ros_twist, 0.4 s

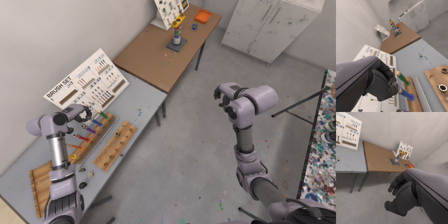R 441 -311 1120, 0 1 -100, 100 0 0, 24, tips 15 27 124, 22 66 125, 5 66 125, -11 40 66, -27 38 60. L 568 352 985, 3 -4 -100, -86 50 -5, 11, tips 15 -34 124, 22 -60 125, 5 -59 125, -12 -43 56, -28 -40 51. Base. Head -14 68. Camera 216 -13 1685, 37 -9 -93, -23 -97 0

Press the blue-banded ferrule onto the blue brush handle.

right_twist: {linear: {x: 0.000, y: 0.000, z: 0.000}, angular: {x: 0.00, y: 0.00, z: 0.00}}
right_gripper: {position: 0.024}
right_thumb: {thumb_x: 0.000, thumb_y: 0.000, thumb_z: 0.000}
right_index: {index_x: 0.000, index_y: 0.000, index_z: 0.000}
right_middle: {middle_x: 0.000, middle_y: 0.000, middle_z: 0.000}
right_ring: {ring_x: 0.000, ring_y: 0.000, ring_z: 0.000}
right_little: {little_x: 0.000, little_y: 0.000, little_z: 0.000}
left_twist: {linear: {x: 0.002, y: -0.001, z: -0.017}, angular: {x: 0.00, y: 0.00, z: 0.00}}
left_gripper: {position: 0.000}
left_thumb: {thumb_x: 0.000, thumb_y: 0.000, thumb_z: 0.000}
left_index: {index_x: 0.000, index_y: 0.000, index_z: 0.000}
left_middle: {middle_x: 0.000, middle_y: 0.000, middle_z: 0.000}
left_ring: {ring_x: 0.000, ring_y: 0.000, ring_z: 0.000}
left_little: {little_x: 0.000, little_y: 0.000, little_z: 0.000}
cmd_vel: {linear: {x: 0.000, y: 0.000}, angular: {z: 0.000}}
head: {pan: 0.00, tilt: 0.00}
